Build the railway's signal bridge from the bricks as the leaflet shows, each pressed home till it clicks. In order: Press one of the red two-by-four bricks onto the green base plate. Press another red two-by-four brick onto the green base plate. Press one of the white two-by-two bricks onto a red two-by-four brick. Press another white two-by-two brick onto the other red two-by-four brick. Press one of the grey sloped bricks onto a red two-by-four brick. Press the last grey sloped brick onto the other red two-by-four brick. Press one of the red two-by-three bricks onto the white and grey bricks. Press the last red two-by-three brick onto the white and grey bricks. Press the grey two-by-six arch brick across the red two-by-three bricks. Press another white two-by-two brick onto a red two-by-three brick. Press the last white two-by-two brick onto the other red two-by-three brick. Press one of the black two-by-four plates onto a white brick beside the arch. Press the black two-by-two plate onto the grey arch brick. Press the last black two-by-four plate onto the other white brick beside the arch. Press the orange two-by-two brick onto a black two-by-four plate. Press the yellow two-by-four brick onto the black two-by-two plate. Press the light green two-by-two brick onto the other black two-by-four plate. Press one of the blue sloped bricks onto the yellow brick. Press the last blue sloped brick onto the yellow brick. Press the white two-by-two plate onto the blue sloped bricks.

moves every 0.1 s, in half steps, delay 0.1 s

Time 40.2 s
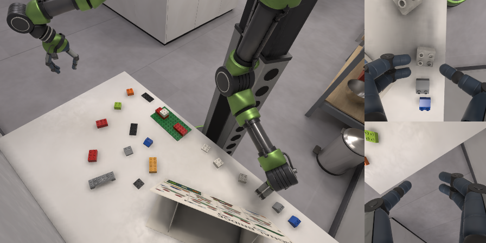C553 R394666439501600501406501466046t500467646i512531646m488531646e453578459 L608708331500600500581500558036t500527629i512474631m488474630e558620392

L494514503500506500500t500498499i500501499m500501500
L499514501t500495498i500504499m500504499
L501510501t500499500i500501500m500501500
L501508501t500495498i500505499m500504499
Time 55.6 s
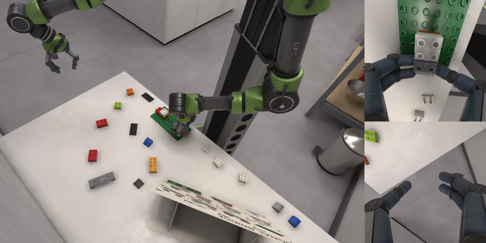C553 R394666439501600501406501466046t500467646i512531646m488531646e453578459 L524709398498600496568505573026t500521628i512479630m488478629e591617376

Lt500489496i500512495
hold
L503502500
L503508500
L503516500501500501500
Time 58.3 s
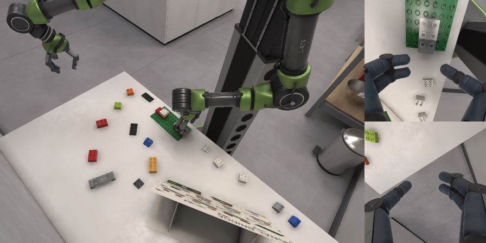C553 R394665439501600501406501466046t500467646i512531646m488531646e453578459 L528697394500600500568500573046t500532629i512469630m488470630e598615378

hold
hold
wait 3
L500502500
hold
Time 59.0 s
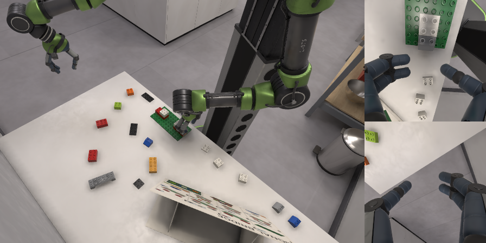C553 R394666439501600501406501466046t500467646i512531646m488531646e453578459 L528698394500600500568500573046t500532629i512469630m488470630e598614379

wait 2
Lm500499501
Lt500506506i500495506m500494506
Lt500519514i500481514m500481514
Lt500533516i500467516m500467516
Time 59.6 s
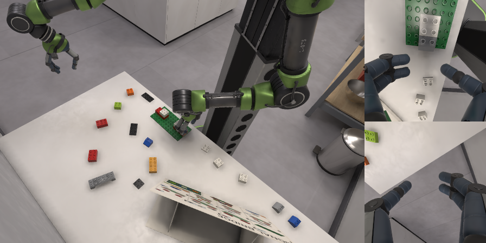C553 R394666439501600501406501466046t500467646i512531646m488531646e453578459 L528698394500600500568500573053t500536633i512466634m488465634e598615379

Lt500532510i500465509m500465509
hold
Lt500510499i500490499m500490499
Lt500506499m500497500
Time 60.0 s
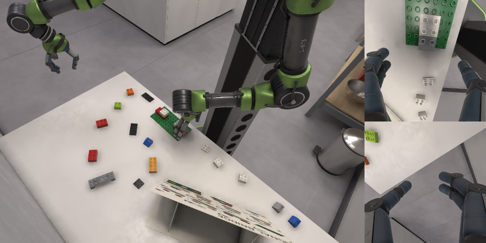C553 R394666439501600501406501466046t500467646i512531646m488531646e453578459 L528698394500600500568500573126t500571646i512428647m488428647e598615379

Li500499500
L497498500t500497500i500504500m500505500
L475490497501500501500t500488500i500512500m500512500
L446482492501500504500i500512500m500512500
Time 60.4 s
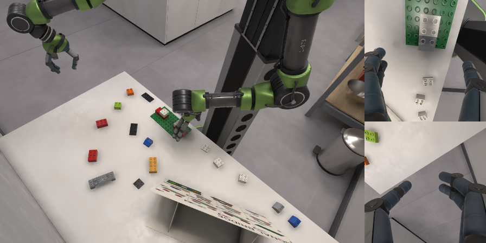C553 R394666439501600501406501466046t500467646i512531646m488531646e453578459 L528698394500600500568500573126t500572646i512430647m488430647e597615379

L415482472503504514500t500490500i500511500m500511500
L397488448506510523500t500489500i500511500m500511500
L412502421506520528500t500489500i500511500m500511500
L442514402504528527500t500489500i500511500m500511500
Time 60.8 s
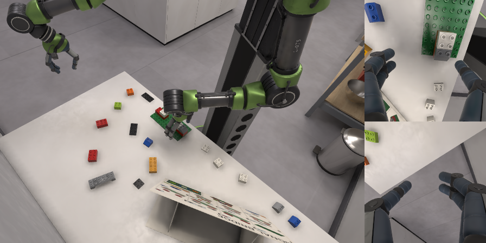C553 R393666439501600501406501466046t500467646i512531646m488531646e453578459 L513695388491600503570504571096t500557646i512445647m488445647e588618383

L482524394500538523500t500489500i500511500m500511500
L510528391497544517500t500489500i500511500m500511500
L537530392494548508500t500489500i500512500m500512500
L555530397496552501500t500489500i500512500m500512500
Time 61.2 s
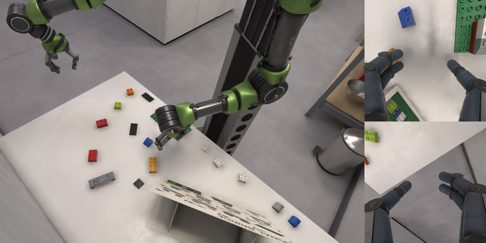C553 R393666439501600501406501466046t500467646i512531646m488531646e453578459 L509699370479597508583513554069t500544646i512458647m488458647e582619388

L575528402496552493500t500499500i500501500m500501500
L588524409497552489500t500492498i500506499m500506499
L602518415499548482500t500496500i500504500m500504500
L612514422503544477500t500495500
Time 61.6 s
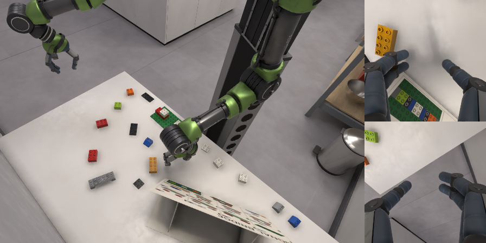C553 R393666439501600501406501466046t500467646i512531646m488531646e453578459 L521704353485598513596512526052t500535645i512466647m488466646e578619391

L622506429506538475500t500492499i500506499m500506499
L630500438508532475500t500499500i500501500m500501500
L636492446510524473500
L637486453511516475500
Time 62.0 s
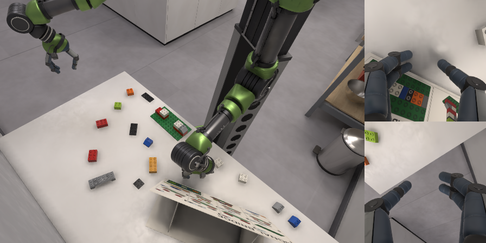C553 R393666439501600501406501466046t500467646i512531646m488531646e453578459 L542705341501598519600498504043t500530645i512471646m488470646e574620393

L637482459510506476500
L636478463508498480500
L633478466506490486500
L630478466504484490500
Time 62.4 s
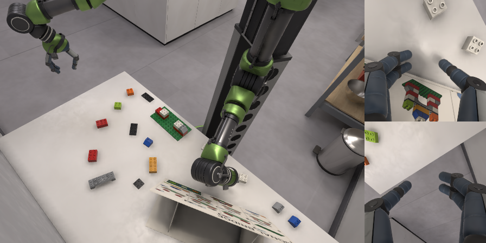C553 R393666439501600501406501466046t500467646i512531646m488531646e453578459 L565702333513596526599486501046t500532646i512470647m488469647e569620394

L629478465499476496500
L626480462493470499500
L627482457487466501500
L626484453480462503500
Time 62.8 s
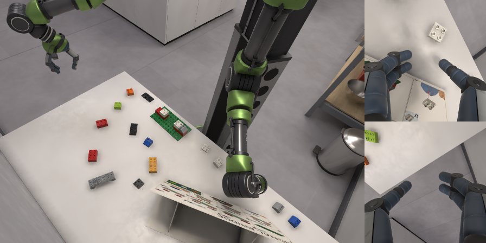C553 R393666439501600501406501466046t500467646i512531646m488531646e453578459 L587698327510596527598485516046t500532646i512470647m488469647e563620390

L626490450476456504500
L626496450472450503500
L619508455467448501500
L606522465467448499500
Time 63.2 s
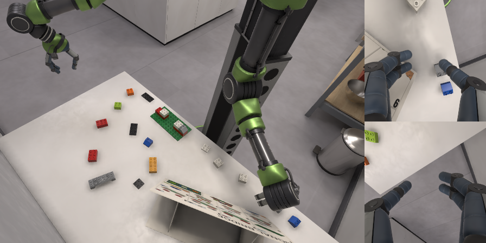C553 R393666439501600501406501466046t500467646i512531646m488531646e453578459 L608697318501599515590493543046t500532646i512470647m488469647e564621379

L571538486475460497500
L535546504483472497500
L511536511
L501518507
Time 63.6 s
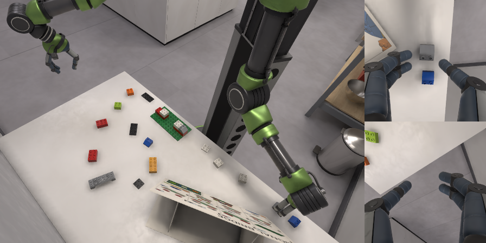C553 R394665439501600501406501466046t500467646i512531646m488531646e453578459 L619704315499600501578500563046t500532646i512470647m488469647e566621375

hold
hold
L501500501
L501504501
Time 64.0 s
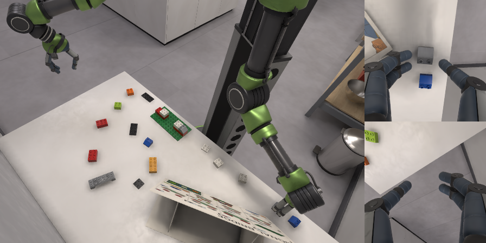C553 R394666439501600501406501466046t500467646i512531646m488531646e453578459 L619705316500600500577500564046t500532646i512470647m488469647e566621375

L501520501
L501536501
L501540501
L501532501
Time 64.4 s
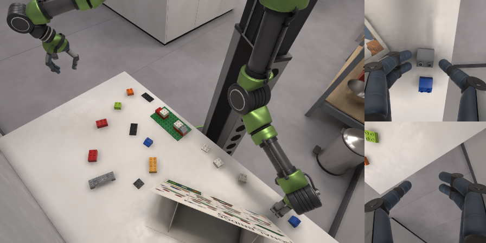C553 R394666439501600501406501466046t500467646i512531646m488531646e453578459 L619710316500600501577500564046t500532646i512470647m488469647e567621374

hold
L501506501
hold
hold
Lt500496500i500504500m500504500
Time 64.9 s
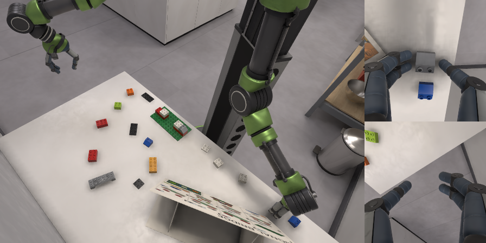C553 R394666439501600501406501466046t500467646i512531646m488531646e453578459 L619712316500600501577500564046t500532646i512470647m488469647e568621373

Lt500488500i500512500m500512500
Lt500488500m500512500
Lt500494499i500505499m500505499
Lt500487495i500510497m500510497
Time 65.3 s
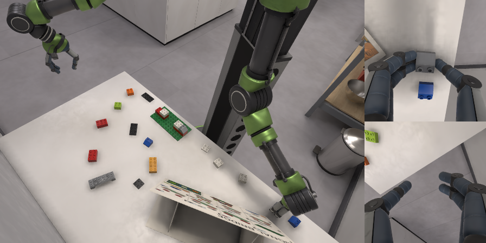C553 R394666439501600501406501466046t500467646i512531646m488531646e453578459 L619712316500600500577500564029t500524646i512478647m488478647e568621373

Lt500479491i500517494m500516494
Li500517494m500517494
Lt500479491i500519493m500519493
hold
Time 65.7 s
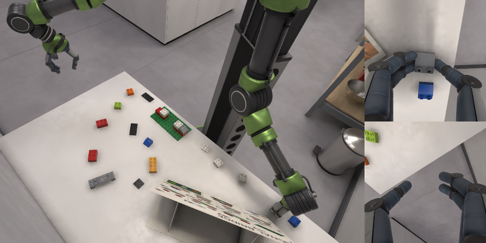C553 R394666439501600501406501466046t500467646i512531646m488531646e453578459 L619712316500600500577500564026t500521644i512478646m488478646e568621373

Lt500479491
Li500520493m500520493
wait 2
L500478503
L496456507
L477436523499498501500
L456432541499494501500
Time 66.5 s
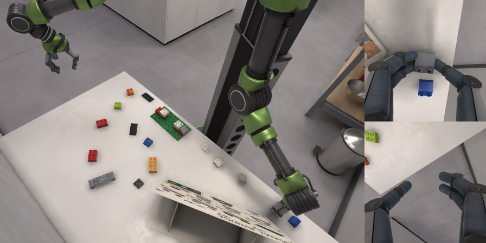C553 R394665439501600501406501466046t500467646i512531646m488531646e453578459 L619708316500600500577500564026t500521644i512478646m488478646e566621376

L431442561500492500500
L412458576500490500500
L401476588500488500500
L398488591501488501500
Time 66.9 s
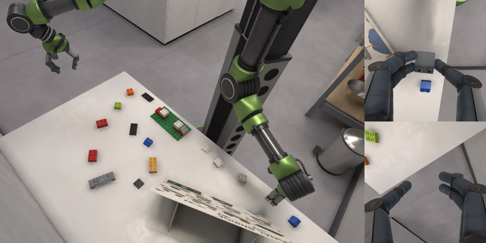C553 R394666439501600501406501466046t500467646i512531646m488531646e453578459 L607698326500600500574500567026t500521644i512478646m488478646e558620393

L402498586501488501500
L411504581501490501500
L427508568500490503500
L445508552
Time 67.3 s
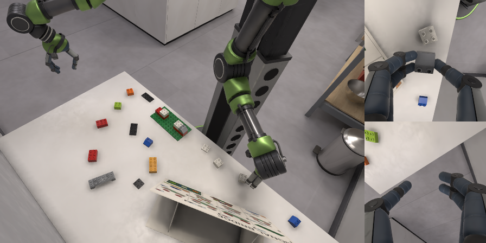C553 R393666439501600501406501466046t500467646i512531646m488531646e453578459 L590698341501600500569499572026t500521644i512478646m488478646e557616409

L468506530
L486502514501498501500
hold
hold
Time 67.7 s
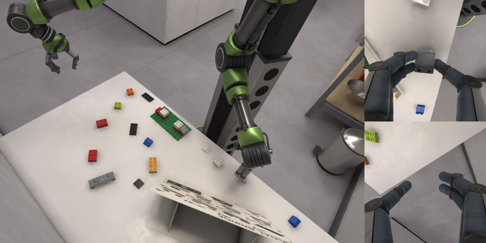C553 R394666439501600501406501466046t500467646i512531646m488531646e453578459 L584698346500600500567500574026t500521644i512478646m488478646e558615413

hold
B500497495
B500490481
B499480463
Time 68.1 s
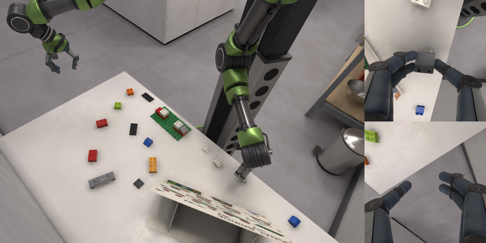C553 R393665441501600501406501467046t500467646i512531646m488531646e453578463 L583699346500600501568500573026t500521644i512478646m488478646e556615414

B498474451
B498473450
B499479460
B500489479
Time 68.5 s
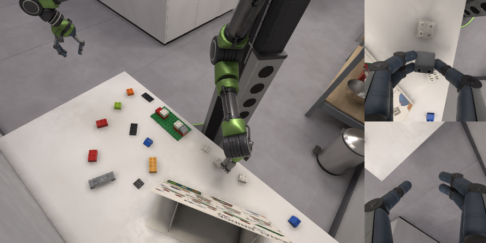C553 R392666475501600500402501480046t500467646i512531646m488531646e454578488 L568698356500600500577500564026t500521644i512478646m488478646e551615426

hold
hold
hold
hold
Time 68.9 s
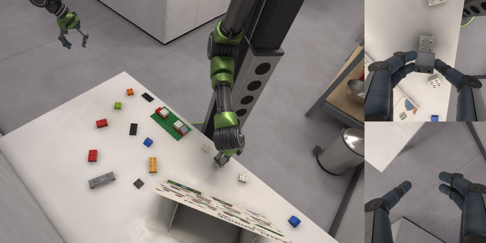C553 R393665478501600501402501482046t500467646i512531646m488531646e455578488 L566699355500600501578500562026t500521644i512478646m488478646e551615426

Lt500480492i500520492
hold
L501498504
hold
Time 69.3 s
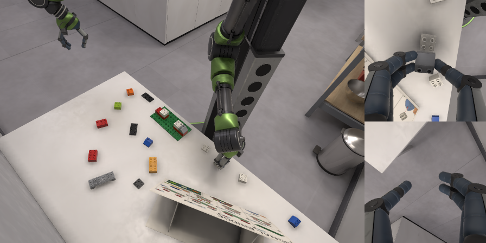C553 R393666480501600500402501482046t500467646i512531646m488531646e455578489 L566698357500600500578500562026t500521644i512479646m488478646e551615426

hold
hold
hold
hold
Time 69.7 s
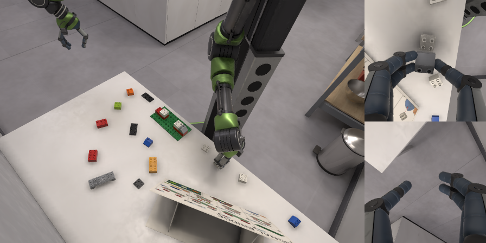C553 R393665479501600501402501482046t500467646i512531646m488531646e455578489 L566699356500600501578500562026t500521644i512479646m488478646e551615426

L487506482
L470516459499502499500
L438522441497504500500
L411522439494504500500
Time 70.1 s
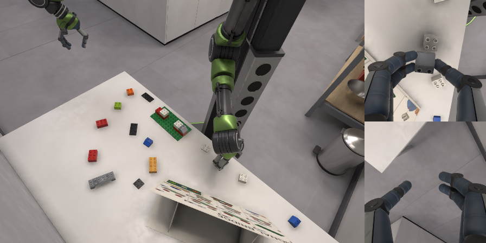C553 R393666479501600500402501482046t500467646i512531646m488531646e455578489 L563700352501600500579500562026t500521644i512479646m488478646e553617421

L387518455494504503500
L376514475493502504500
L368510499493500510500
L367508520496498513500
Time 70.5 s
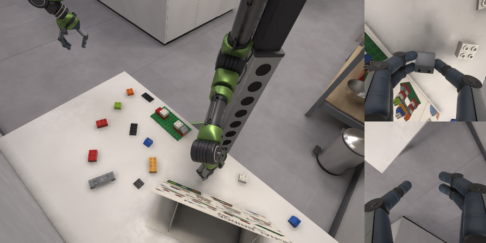C553 R393666479501600501402501482046t500467646i512531646m488531646e455578489 L543704344500600496580502560026t500521644i512479646m488478646e559619411

L370506540499494516500
L374504558501490516500
L381500574504488516500
L391498586507486516500
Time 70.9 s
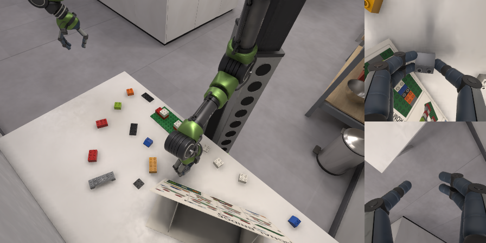C553 R393666479501600501402501482046t500467646i512531646m488531646e455578489 L520705351494600494577509563026t500521644i512479646m488478646e563619406

L403492601513484513500
L415488610516484510500
L428484620517486506500
L442482626517488503500
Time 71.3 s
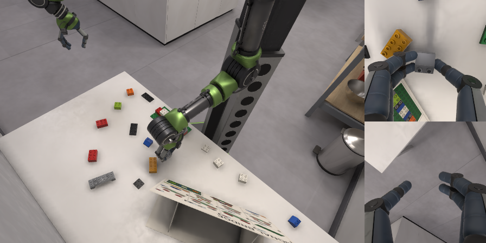C553 R393666479501600501402501482046t500467646i512531646m488531646e455578489 L503704368488599499571509570026t500521644i512479646m488478646e566619402

L456478632516490499500
L472476633513492496500
L486474633510496493500
L496474632507500490500
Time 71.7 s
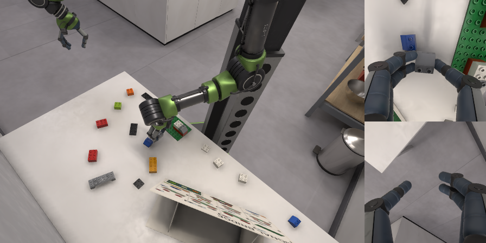C553 R393666479501600501402501482046t500467646i512531646m488531646e455578489 L496700391490599505567503574026t500521644i512479646m488478646e569619397

L507476629503504489500t500480493i500520492m500520492
L513480623497506489500
L516486615493506493500
L511496602490504496500
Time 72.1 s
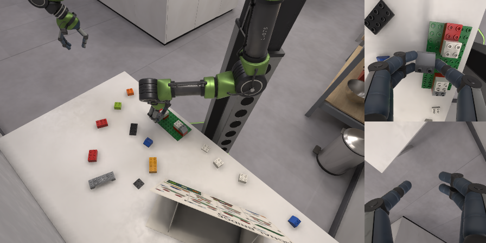C553 R393666479501600501402501482046t500467646i512531646m488531646e455578489 L496697413497600505569499573026t500522645i512479646m488479646e569619391

L503510579490502499500
L494520554492500500500
L494520528
hold
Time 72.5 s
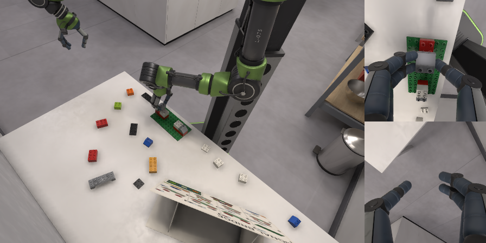C553 R393666479501600500402501482046t500467646i512531646m488531646e455578489 L497698426498600498570503572026t500522645i512479646m488479646e564620388

hold
hold
hold
L497500500504500499500
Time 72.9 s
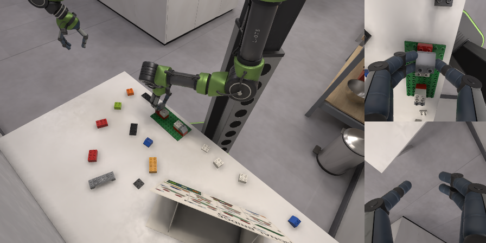C553 R393666479501600500402501482046t500467646i512531646m488531646e455578489 L496699426498600498570503572026t500522645i512479646m488479646e564620388

L493500499506500497500
L493504499
L496506499
L500514500
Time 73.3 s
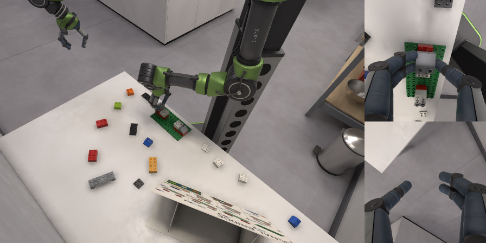C553 R393666479501600500402501482046t500467646i512531646m488531646e455578489 L495700426500600500570500572026t500522645i512479646m488479646e563620389

L503520500
L504522499
L504520499500500500500
L503516497
